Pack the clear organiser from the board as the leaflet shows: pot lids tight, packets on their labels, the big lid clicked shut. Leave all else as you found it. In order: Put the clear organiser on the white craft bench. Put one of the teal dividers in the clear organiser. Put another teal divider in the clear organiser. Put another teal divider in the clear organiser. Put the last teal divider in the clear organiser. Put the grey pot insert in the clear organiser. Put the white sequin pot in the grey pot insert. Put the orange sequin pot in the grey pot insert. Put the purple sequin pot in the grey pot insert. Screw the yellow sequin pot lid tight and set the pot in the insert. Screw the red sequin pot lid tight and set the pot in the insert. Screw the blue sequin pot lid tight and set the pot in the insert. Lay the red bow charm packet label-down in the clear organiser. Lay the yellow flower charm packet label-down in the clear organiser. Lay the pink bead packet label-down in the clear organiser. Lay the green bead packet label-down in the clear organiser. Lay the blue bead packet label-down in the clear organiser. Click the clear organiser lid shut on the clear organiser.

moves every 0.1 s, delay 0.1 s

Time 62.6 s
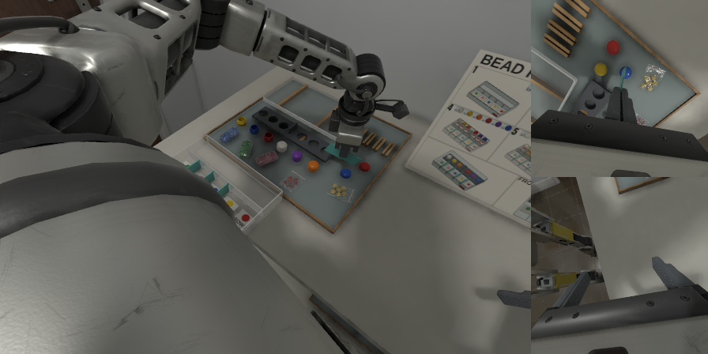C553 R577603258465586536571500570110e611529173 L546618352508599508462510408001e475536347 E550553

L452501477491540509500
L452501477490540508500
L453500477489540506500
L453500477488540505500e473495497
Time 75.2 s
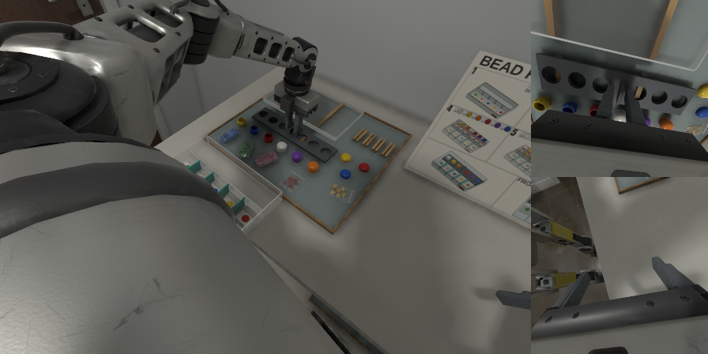C553 R577603258465586536571500570110e611529173 L521629388500600500573500432020e471541347 E550553

hold
hold
hold
L500499501500500500480
hold
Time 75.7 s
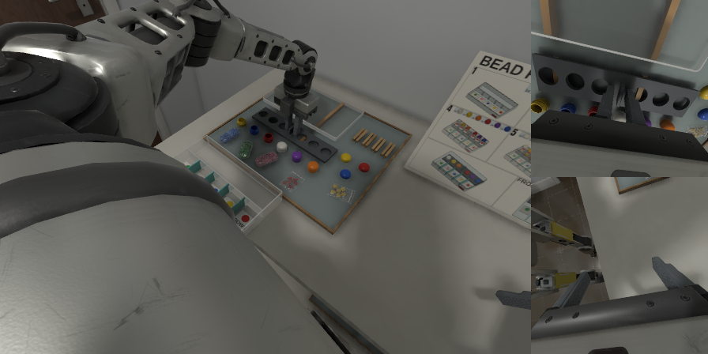C553 R577603258465586536571500570110e611529173 L521630388500600500573500432020e472542346 E550553

hold
hold
L500496500
L500488500
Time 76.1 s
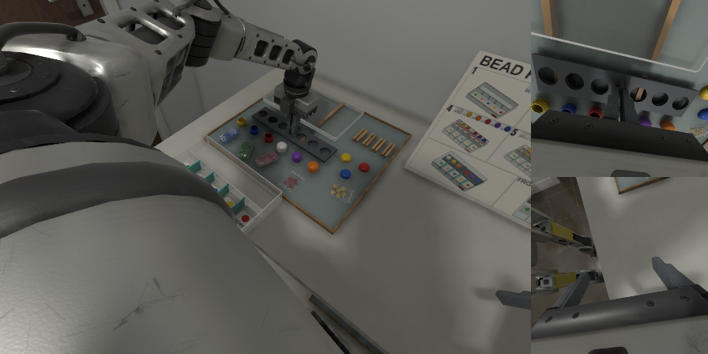C553 R577603258465586536571500570110e611529173 L521630388500600500573500432005e472542346 E550553

L498481498
L493478493
L485480486
L476485478
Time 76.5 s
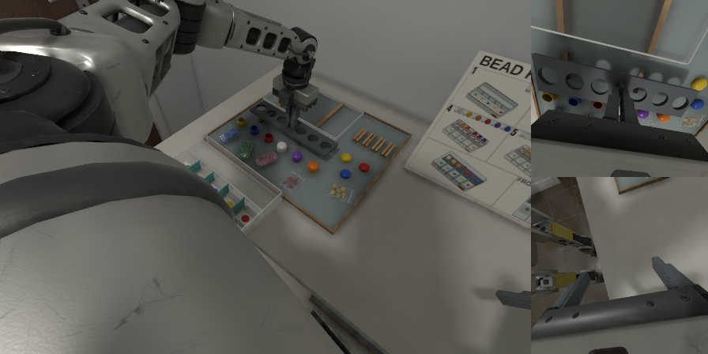C553 R576603258465586536571500570110e611529173 L519622386500600501573500432005e467538347 E550553

L469491471
L466495468
L465497467
L464499467
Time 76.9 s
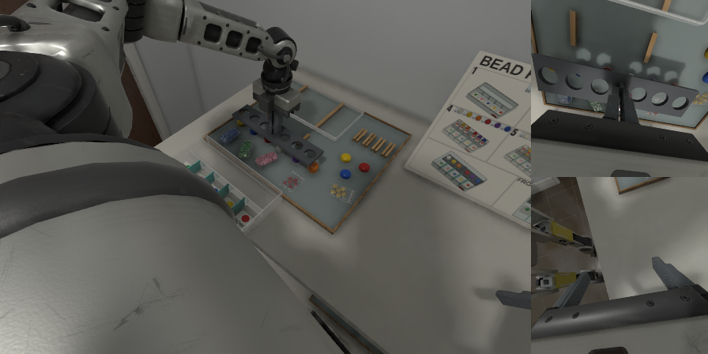C553 R577603258465586536571500570110e611529173 L505618374500600501573500432005e449533345 E550553

L464500467
L465501467
L467502468
L468503470
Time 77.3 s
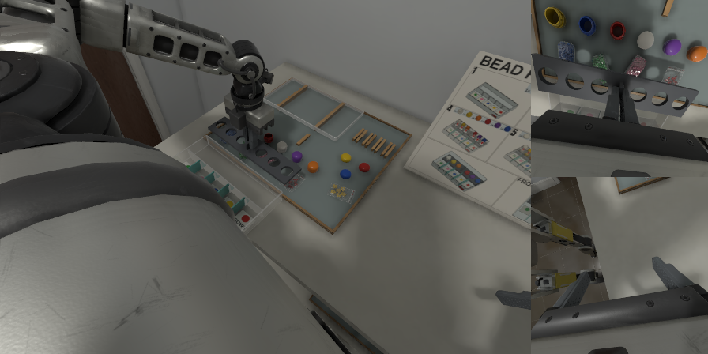C553 R577603258465586536571500570110e611529173 L490618360500600501573500432005e431532338 E550553

L473505475
L480507482
L488506489
hold
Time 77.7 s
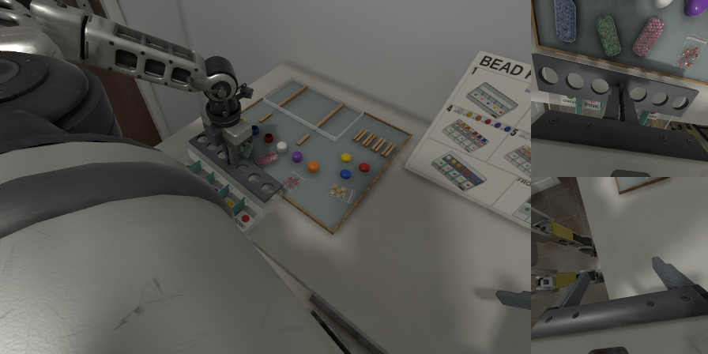C553 R577603258465586536571500570110e611529173 L479621351500600501573500432005e420531331 E550553

hold
L500500500
hold
L500502499
L500507499
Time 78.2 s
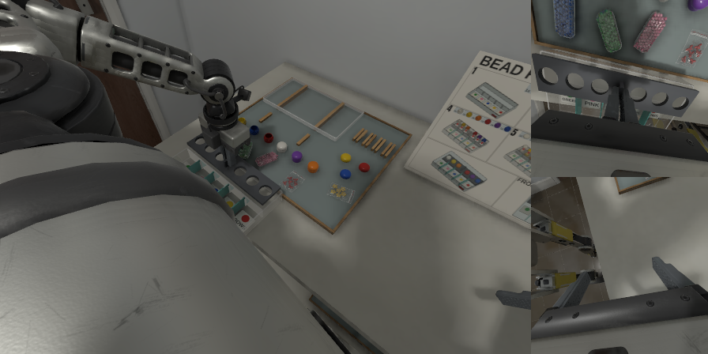C553 R577603258465586536571500570110e611529173 L479621350500600500573500432005e419531330 E550553

L500510499
L500511500
L500511500500500499500
L500513500
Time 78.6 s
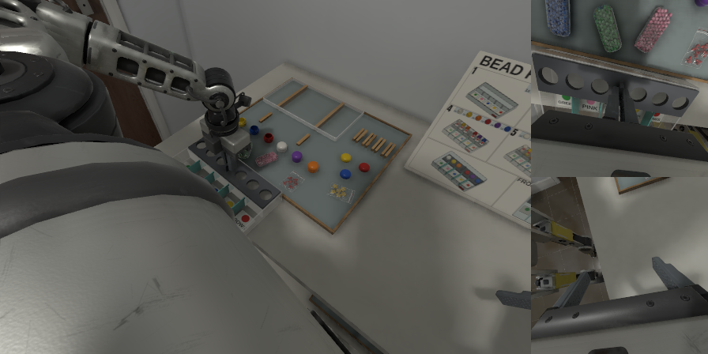C553 R577603258465586536571500570110e611529173 L479625350500600500573500432005e420531332 E550553

L500514500
L500513500
L500511500
L500508500
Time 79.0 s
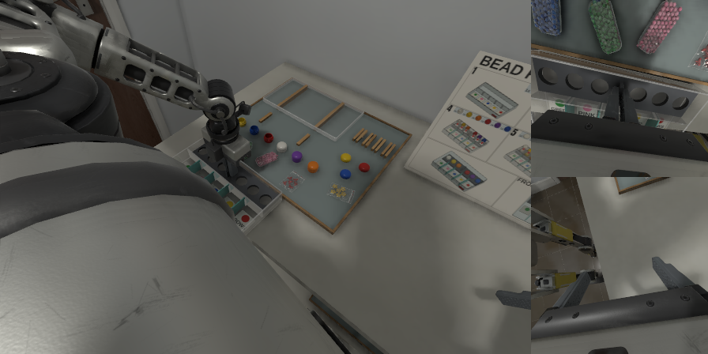C553 R577603258465586536571500570110e611529173 L479631350501600500573500431005e423532333 E550553

L501504500
L500502500
L500501500
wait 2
L500501500500500500517
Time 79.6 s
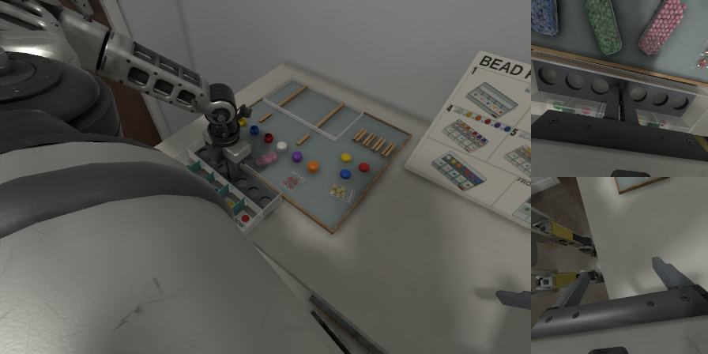C553 R577603258465586536571500570110e611529173 L479633350500600500573500431005e424533334 E550553

hold
hold
hold
L500494500
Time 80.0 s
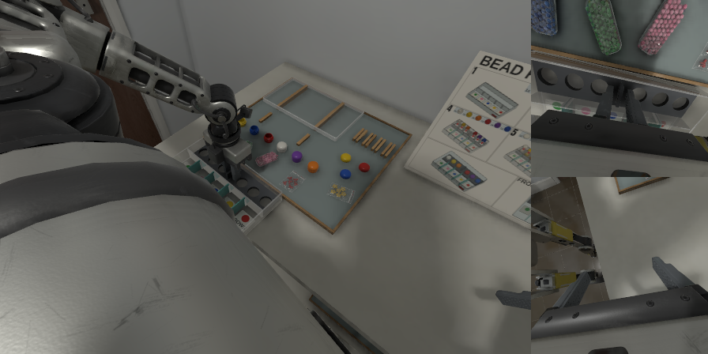C553 R576603258465586536571500570110e611529173 L479633350500600500573500431022e424533335 E550553

L500484500
L503477502500503500500
L508475506500508500500
L518479514500516500500
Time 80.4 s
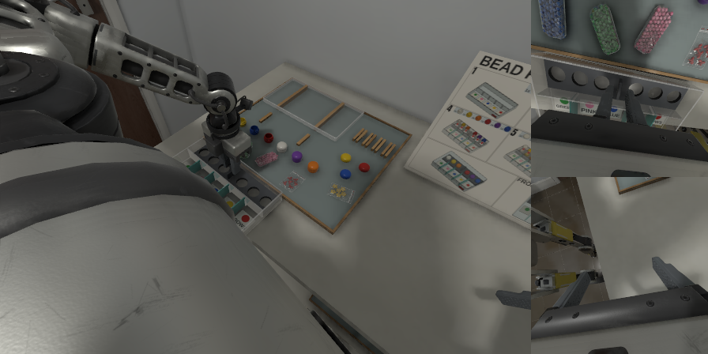C553 R577603258465586536571500570110e611529173 L480626350500600500571500429022e422532333 E550553

L531487523500528500500
L540495529500536500500e538501525
L543498532500539500500e545499525
L543500532501539500500e546499521
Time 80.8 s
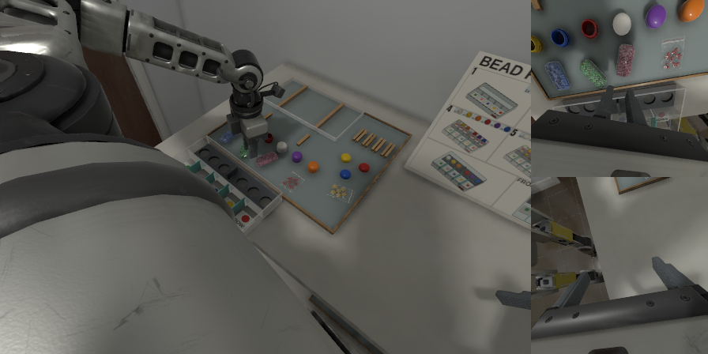C553 R577604258465586536571500570110e611529173 L494621360500600500534500406022e431533338 E550553

L541504530501537500500
L534507525501531500500
L524511517500523500500
L513511510500513500500
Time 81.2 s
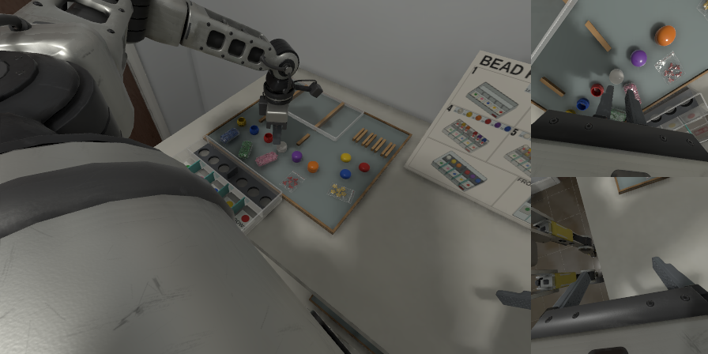C553 R576603258465586536571500570110e611529173 L510623372500600500485500401022e450533346 E550553

L505506504501505500500
hold
hold
hold
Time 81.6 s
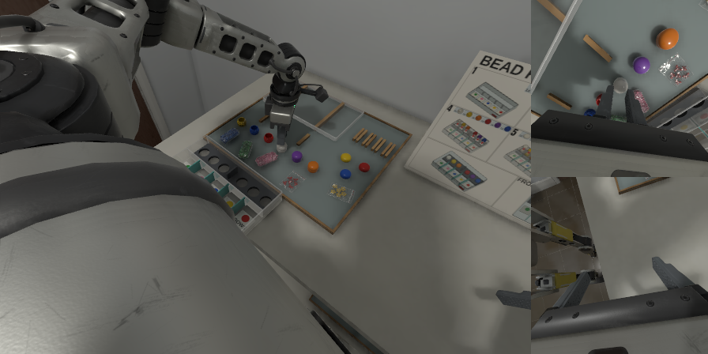C553 R577603258465586536571500570110e611529173 L512625374500600500477500403022e455535347 E550553

L501509499500500500512
L501517498
L501518499
L500514500
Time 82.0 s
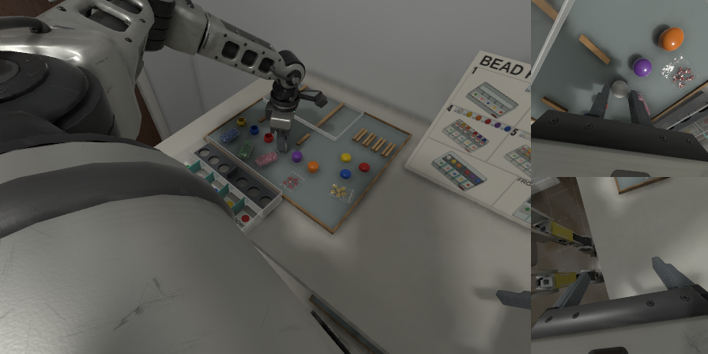C553 R577603258465586536571500570110e611529173 L512630373500600500477500403034e457536347 E550553

L500508500
hold
hold
hold
L500500500500500500493
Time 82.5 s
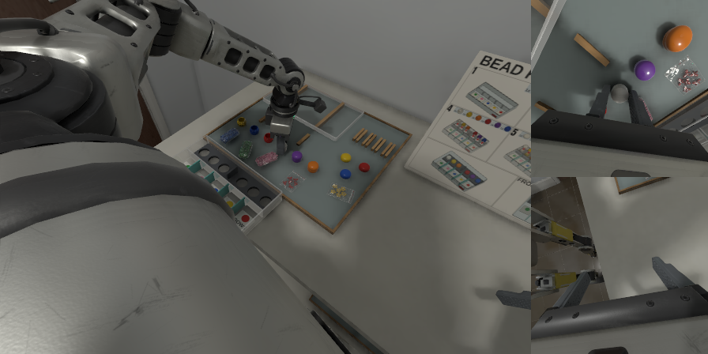C553 R577603258465586536571500570110e611529173 L512633373500600500477500403034e458538347 E550553

hold
L500500500500500500493
hold
L500494500500500500493
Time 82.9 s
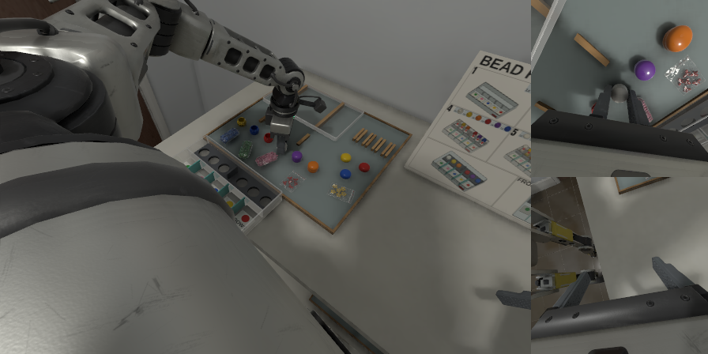C553 R577603258465586536571500570110e611529173 L512633373500600500477500403028e458538347 E550553

L500485500
L496477500
L488474499500501500500
L477476499500502500500
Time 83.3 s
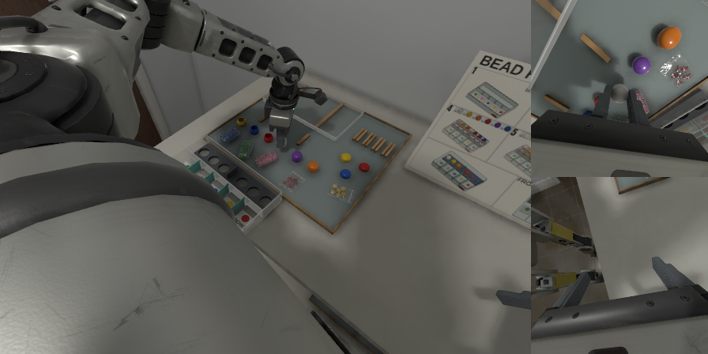C553 R576603258465586536571500570110e611529173 L511626373500600500477500403028e455536347 E550553

L465483498499503500500
L456491497499504500500
L451496497500505500500
L450498497500505500500
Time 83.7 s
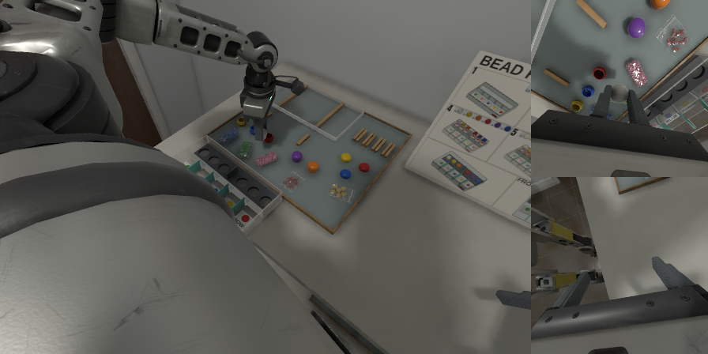C553 R577603258465586536571500570110e611529173 L495619372500600500472500404028e440532343 E550553

L450499497500505501500
L450501497500504501500
L451503497500504500500
L454506497500504500500
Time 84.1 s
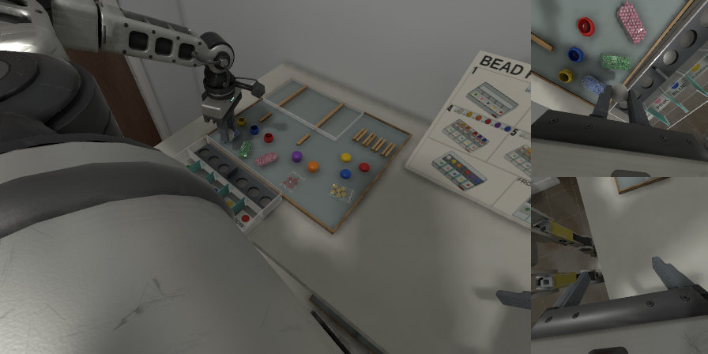C553 R577603258465586536571500570110e611529173 L473619371500600500466500406028e424531334 E550553

L458509497500504500500e480500481
L468513498500503501500e488501487
L483518500e499502498
L495515501
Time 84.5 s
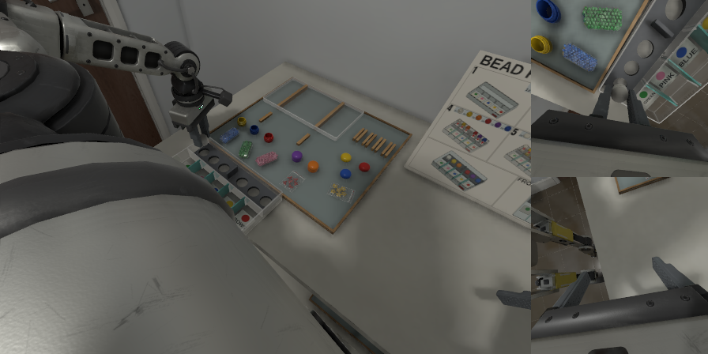C553 R577603258465586536571500570110e611529173 L458623370500600500461500408028e414531326 E550553

L499508500
hold
hold
hold
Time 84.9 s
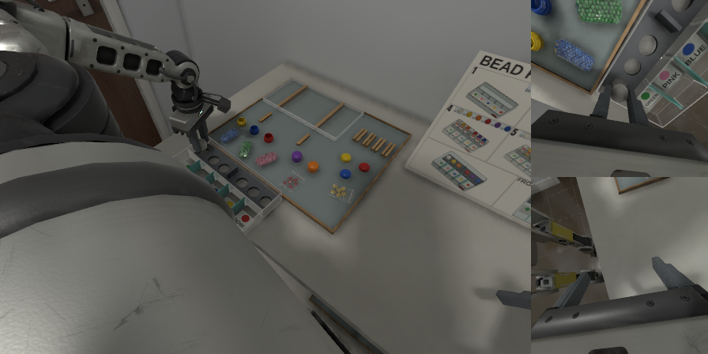C553 R577603258465586536571500570110e611529173 L457627370499600501461500408028e415531327 E550553

L501506500
L501511499
L501513499
L501511500
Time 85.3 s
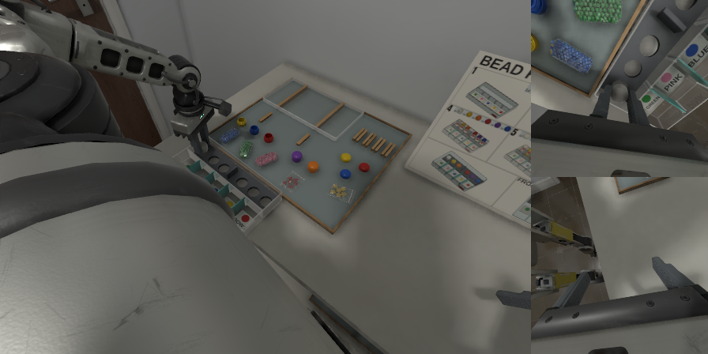C553 R577603258465586536571500570110e611529173 L457630370499600500461500408028e417532328 E550553

L500509500
L500506500
L500503500
L500501500
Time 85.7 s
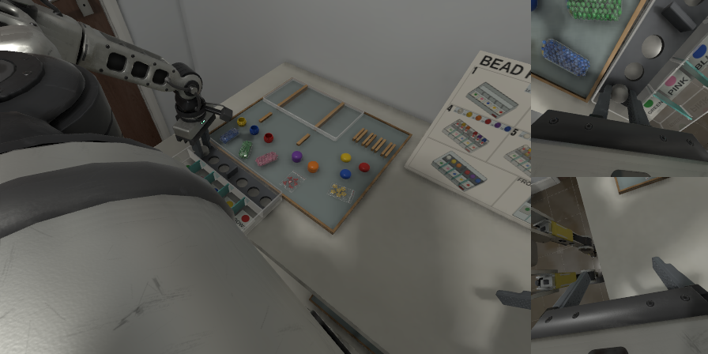C553 R577603258465586536571500570110e611529173 L457633370499600500461500408028e419532330 E550553

hold
hold
L500501500500500500511
hold
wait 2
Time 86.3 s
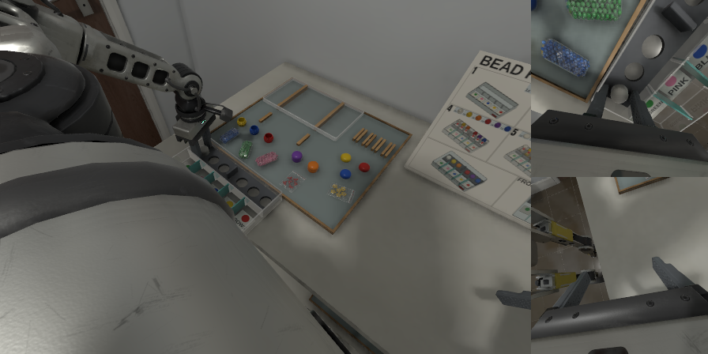C553 R577603258465586536571500570110e611529173 L457633370499600500461500408039e419532330 E550553

L500494500
L500484500
L503476499
L507474498500501500500
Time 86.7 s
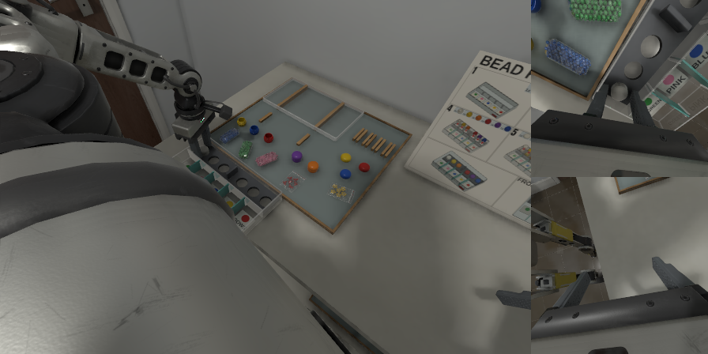C553 R577603258465586536571500570110e611529173 L457630370500600500461500408039e417532329 E550553

L520479497500503500500
L536487494499505500500
L548493491499507500500
L552496490500507500500
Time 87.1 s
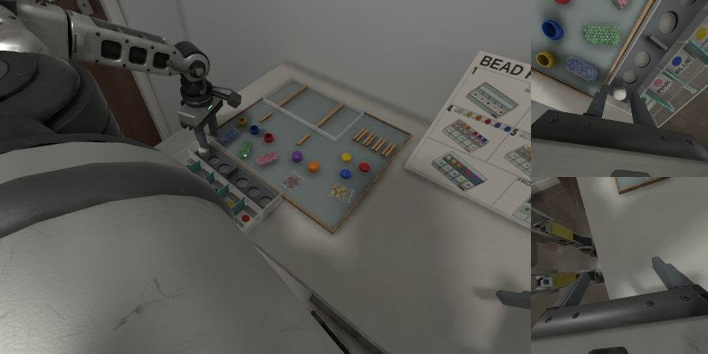C553 R577603258465586536571500570110e611529173 L466621369500600500457500410039e417531329 E550553

L552498490500507500500
L554500490500507500500
L555500490500507499500
L554500490500508499500e542500520
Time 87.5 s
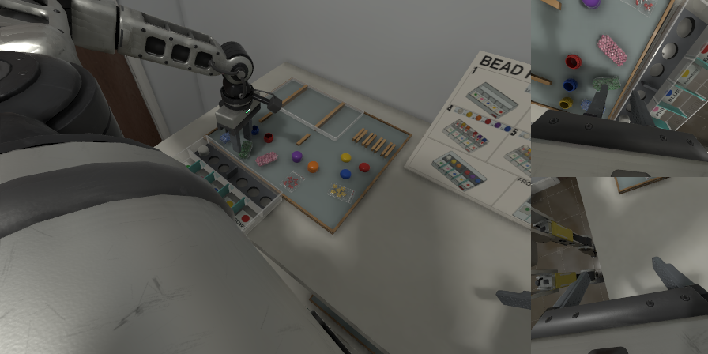C553 R577603258465586536571500570110e611529173 L489620364500600500448500415039e431532338 E550553

L553500490500508500500
L553500491500507500500
L551502490499507500500
L549504491500507499500
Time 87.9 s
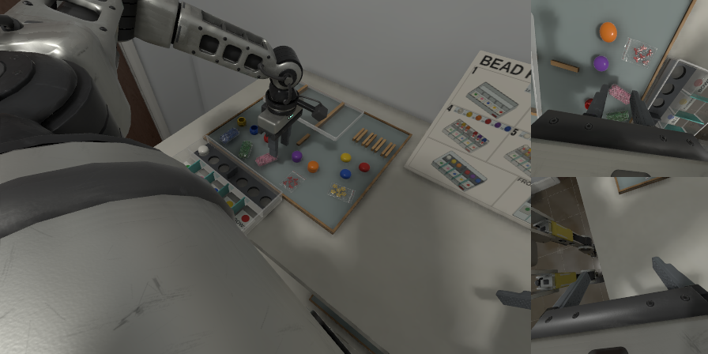C553 R577603258465587536571500570110e611529173 L509620360500600500439500421039e450533346 E550553

L541507492500506499500
L530511494500504500500
L518509497
L507505499
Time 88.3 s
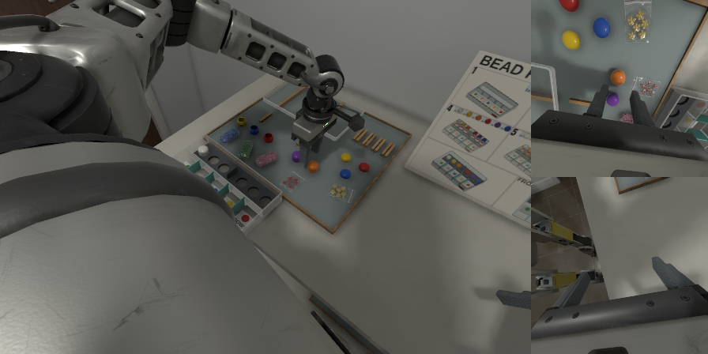C553 R576603258465586536571500570110e611529173 L530624356500600500432499427039e466535348 E550553

hold
hold
hold
L501508499
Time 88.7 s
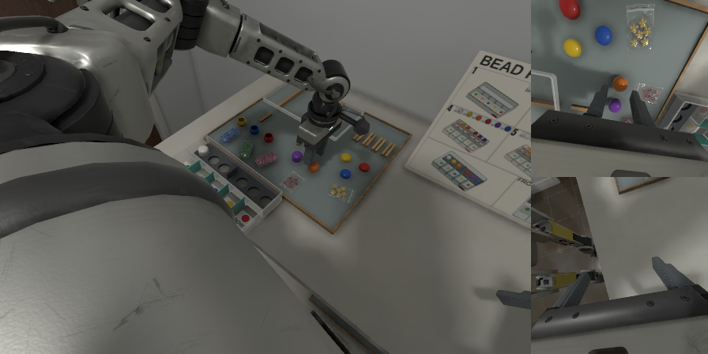C553 R577603258465586536571500570110e611529173 L532625356500600500432500427039e469536347 E550553

L502517497
L502519498500501500500
L501515500
L500508499
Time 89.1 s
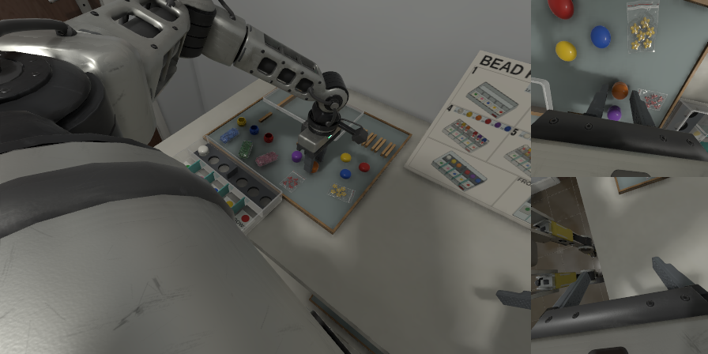C553 R577603258465586536571500570110e611529173 L532630355500600500431500427039e471539347 E550553

hold
hold
hold
L500500501500500500493
hold
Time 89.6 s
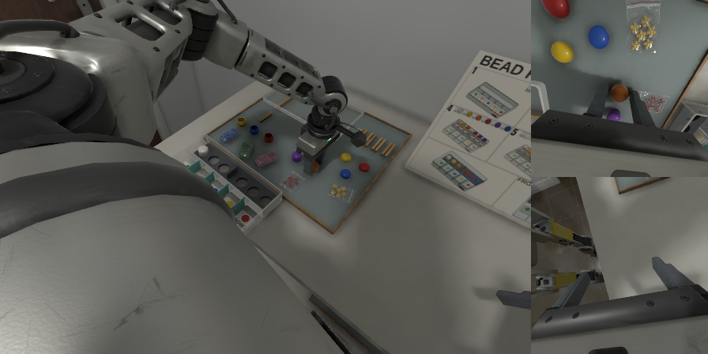C553 R577603258465586536571500570110e611529173 L532632355500600500431500428039e471540347 E550553

L500500500500500500493
hold
L500500500500500500493
hold
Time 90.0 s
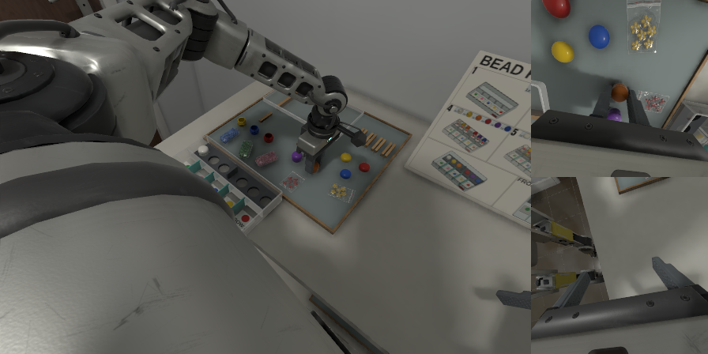C553 R577603258465586536571500570110e611529173 L532632355500600500431500428028e471540347 E550553

L500498500500500500493
L500490500
L498480500
L491474500
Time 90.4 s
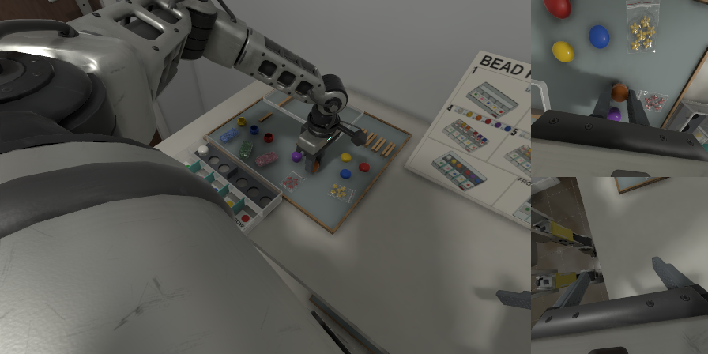C553 R577603258465586536571500570110e611529173 L532631355500600500431500428027e470539347 E550553

L481473500
L467480500
L456488500
L449494500
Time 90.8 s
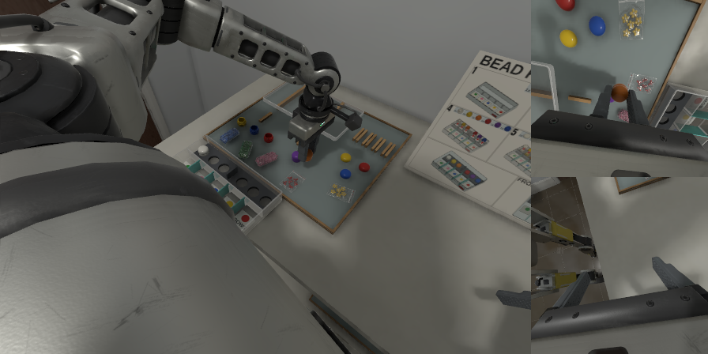C553 R576603258465586536571500570110e611529173 L524620355500600500431500428027e459534347 E550553

L447497500
L447499500
L447501500
L448503500
